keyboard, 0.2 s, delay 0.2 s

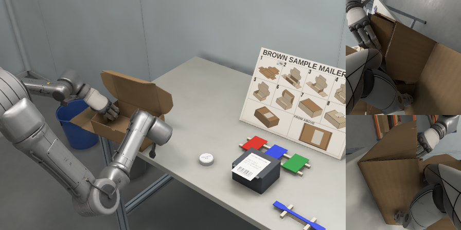R -143 1002 1370, 33 65 68, -81 -18 56, 15, tips 17 38 133, 25 70 135, 7 69 134, -12 67 131. L -334 1025 1505, 37 84 40, -72 -1 70, 0, tips 17 -41 134, 21 -58 135, 6 -57 134, -12 -55 131. Base. Camera 1846, -4 57 82, 100 8 0

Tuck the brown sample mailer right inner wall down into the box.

R> k1 l1 x15 thumb 0 0 -1 L> a14 r41 s18 z17 thumb -1 8 0 index 1 -9 0 middle 0 -7 0 ring 0 -6 0
